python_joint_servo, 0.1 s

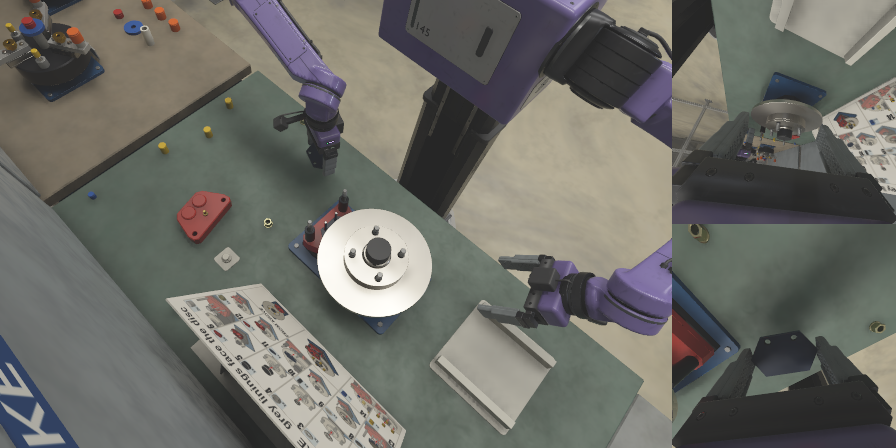R joints 95 42 56 129 -87 -75 -46, 329 -125 83, 0 0 -100, -38 -93 0, 85. L joints 123 117 51 123 -44 -88 -44, 354 351 198, 16 -62 -77, 97 25 0, 94. Torso joints 847. Base. Camera 735 280 888, -34 -28 -90, -71 70 5
right.servo_j([1.658, 0.734, 0.972, 2.257, -1.514, -1.315, -0.811])
right.gripper.move(0.085)
left.servo_j([2.143, 2.046, 0.886, 2.145, -0.770, -1.537, -0.776])
left.gripper.move(0.094)
torso.move(0.847)
base.move(0.000, 0.000, 0.000)

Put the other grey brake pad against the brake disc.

right.servo_j([1.778, 0.715, 1.015, 2.272, -1.342, -1.358, -0.616])
right.gripper.move(0.075)
left.servo_j([2.143, 2.047, 0.887, 2.144, -0.770, -1.538, -0.777])
